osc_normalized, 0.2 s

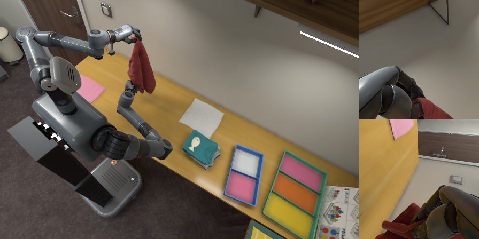R 500 95 1038, 84 -11 -53, 13 99 0, 0, tips 16 39 124, 24 51 125, 6 50 125, -13 48 121. L 562 134 1354, 65 -17 -74, -72 19 -67, 0, tips 16 -44 121, 25 -59 124, 6 -59 124, -13 -54 121. Base. Camera -64 -559 2115, 45 24 -86, 63 -77 11

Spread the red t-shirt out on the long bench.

[0.000, 0.000, 0.000, 0.000, 0.000, 0.000, 1.00, 0.000, 0.000, 0.000, 0.000, 0.000, 0.000, 0.000, 0.000, 0.000, 0.000, 0.000, 0.000, 0.000, 0.000, 0.000, 0.000, 0.000, 0.000, 1.00, 0.000, 0.000, 0.000, 0.000, 0.000, 0.000, 0.000, 0.000, 0.000, 0.000, 0.000, 0.000, 0.000, 0.000, 0.000]
